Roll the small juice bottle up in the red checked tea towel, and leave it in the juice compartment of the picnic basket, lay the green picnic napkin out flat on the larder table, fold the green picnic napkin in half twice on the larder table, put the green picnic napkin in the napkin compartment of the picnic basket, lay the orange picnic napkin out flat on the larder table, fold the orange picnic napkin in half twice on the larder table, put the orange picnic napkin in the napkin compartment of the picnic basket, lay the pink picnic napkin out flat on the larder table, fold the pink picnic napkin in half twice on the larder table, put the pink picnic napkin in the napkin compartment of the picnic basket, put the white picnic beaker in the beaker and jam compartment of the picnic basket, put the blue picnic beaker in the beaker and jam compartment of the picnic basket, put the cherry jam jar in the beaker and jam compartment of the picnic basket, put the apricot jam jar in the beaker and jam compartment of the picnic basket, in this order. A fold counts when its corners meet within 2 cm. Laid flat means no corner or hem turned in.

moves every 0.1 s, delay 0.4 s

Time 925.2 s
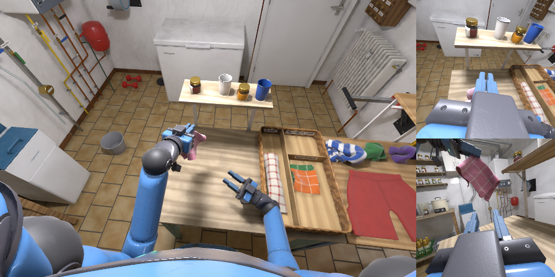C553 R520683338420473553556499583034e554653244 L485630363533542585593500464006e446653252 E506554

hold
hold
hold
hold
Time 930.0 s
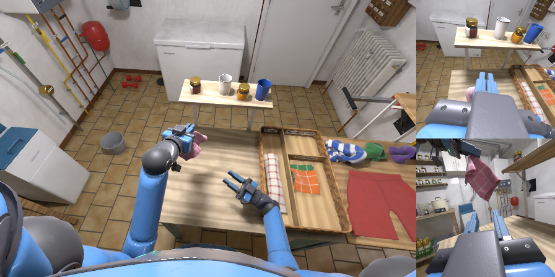C553 R520683338420473553556499583034e554653244 L485630363533542585593500464006e446653252 E506554

hold
hold
hold
hold
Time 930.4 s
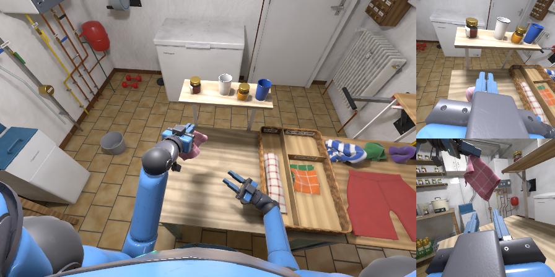C553 R520683338420473553556499583034e554653244 L485630363532542585593500464006e446653252 E506554

hold
hold
hold
hold
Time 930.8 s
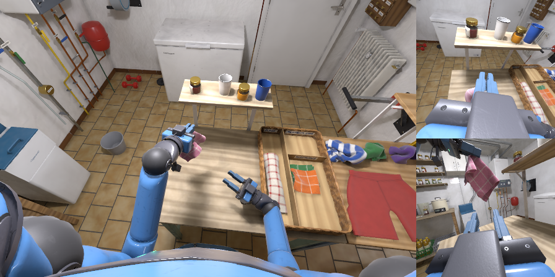C553 R520683338420473553556499583034e554653244 L485630363532542585593500464006e446653252 E506554

hold
hold
hold
hold
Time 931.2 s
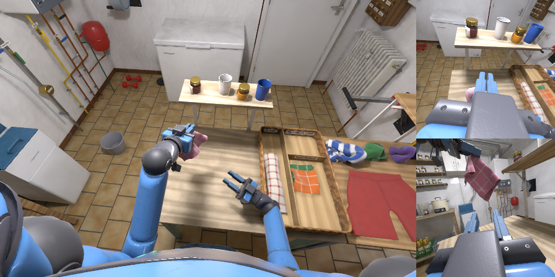C553 R520683338420473553556499583034e554653244 L485630363533542585593500464006e446653252 E506554

hold
hold
hold
hold
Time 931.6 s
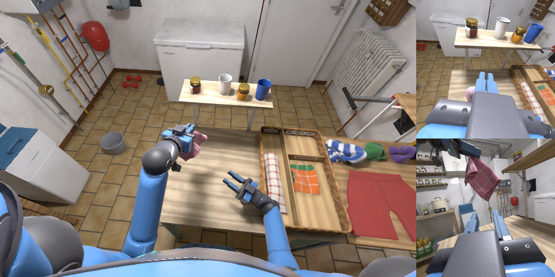C553 R520683338420473553556499583034e554653244 L485630363533542585593500464006e446653252 E506554

hold
hold
hold
hold
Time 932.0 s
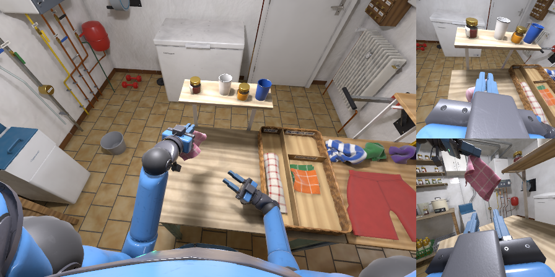C553 R520683338420473553556499583034e554653244 L485630363532542585593500464006e446653252 E506554

hold
hold
hold
hold
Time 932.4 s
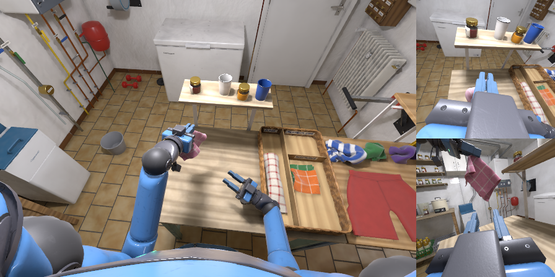C553 R520683338420473553556499583034e554653244 L485630363532542585593500464006e446653252 E506554

hold
hold
hold
hold
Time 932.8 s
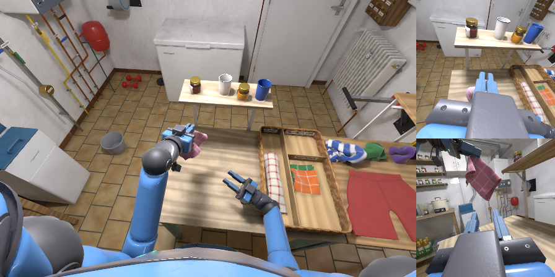C553 R520683338420473553556499583034e554653244 L485630363533542585593500464006e446653252 E506554

hold
hold
hold
hold
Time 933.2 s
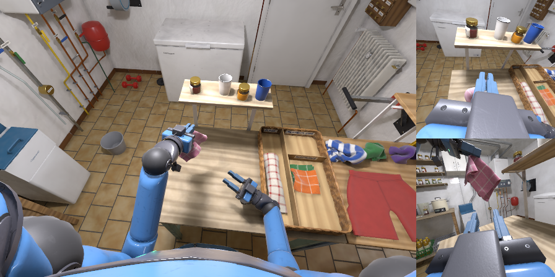C553 R520683338420473553556499583034e554653244 L485630363532542585593500464006e446653252 E506554

hold
hold
hold
hold
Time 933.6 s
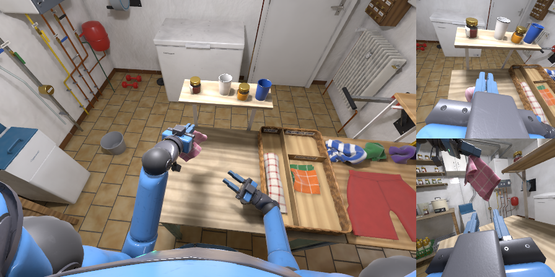C553 R520683338420473553556499583034e554653244 L485630363532542585593500464006e446653252 E506554

hold
hold
hold
hold
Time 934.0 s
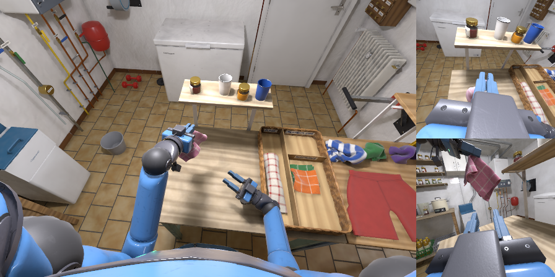C553 R520683338420473553556499583034e554653244 L485630363533542585593500464006e446653252 E506554

hold
hold
hold
hold
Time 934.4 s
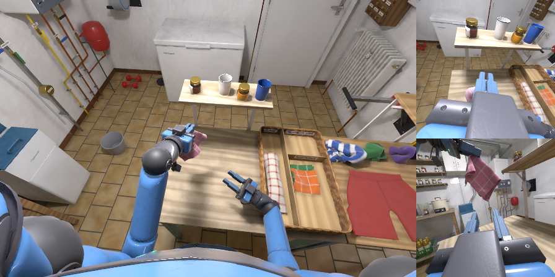C553 R520683338420473553556499583034e554653244 L485630363532542585593500464006e446653252 E506554

hold
hold
hold
hold
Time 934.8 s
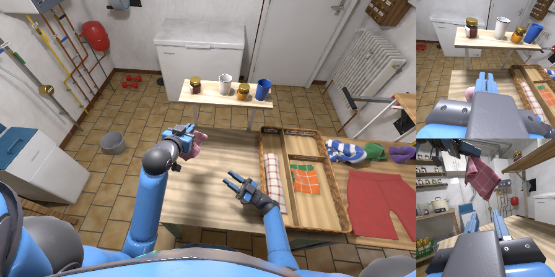C553 R520683338420473553556499583034e554653244 L485630363532542585593500464006e446653252 E506554

hold
hold
hold
hold
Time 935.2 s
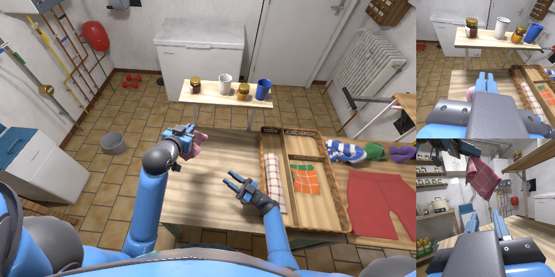C553 R520683338420473553556499583034e554653244 L485630363532542585593500464006e446653252 E506554

hold
hold
hold
hold
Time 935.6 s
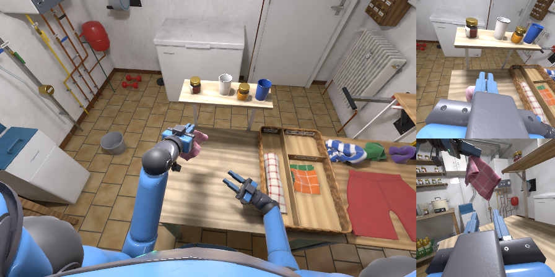C553 R520683338420473553556499583034e554653244 L485630363533542585593500464006e446653252 E506554

hold
hold
hold
hold
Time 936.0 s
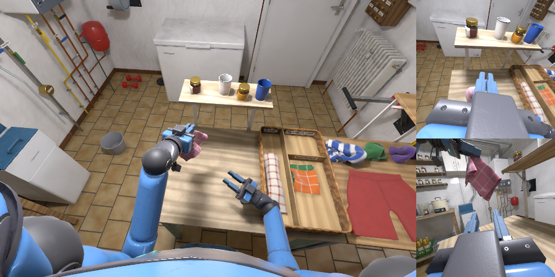C553 R520683338420473553556499583034e554653244 L485630363532542585593500464006e446653252 E506554

hold
hold
hold
hold
